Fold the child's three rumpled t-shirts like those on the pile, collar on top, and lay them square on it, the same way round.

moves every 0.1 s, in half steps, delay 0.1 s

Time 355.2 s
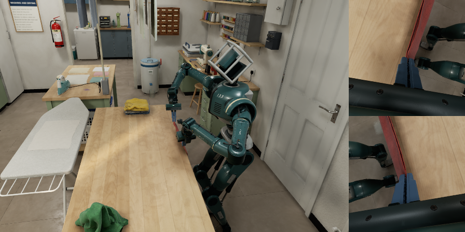C527 R505709632506590457400504495003e528635721 L518707556492590543596495529002e577668481

R446516493498506500500 L448518494502494500500
R448516494498504500500 L447516491502494500500
R449514492498504500500e478506476 L447514491
R449514490498504500500 L447514489500496500500e471504514
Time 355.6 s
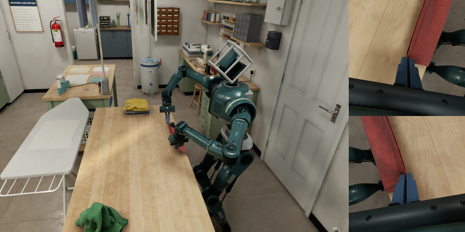C527 R493712630505589456400505498003e523637717 L507711554491589544594494533002e571671484

R449512490498506500500 L449512490500494500500
R447512491498506498500 L449508492502494500500
R445510491 L448508496502496500500
R442508493498506500500 L446510493502494500500
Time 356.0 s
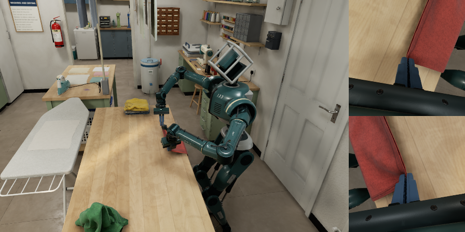C527 R483715628505589454400506502003e518640711 L496714552490589544593493536002e565673487

R442506493498510500500e480506472 L444510493502490500500
R445506491498512500500 L443510491502488500500
R445508489500514500500 L443510491502486500500
R447510489498514500500 L445510491502486500500
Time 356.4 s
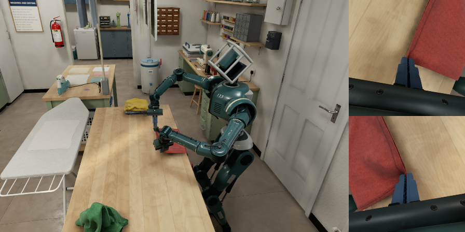C527 R470717625503588453401507507003e514642705 L485716551487588545591492541002e559674492

R447508491498514500500 L444506493500486500500
R446508493498514500500 L443504491500486500500
R446506493498514500500e485508469 L443504489502486500500
R447508491498514500500 L443504487502486500500
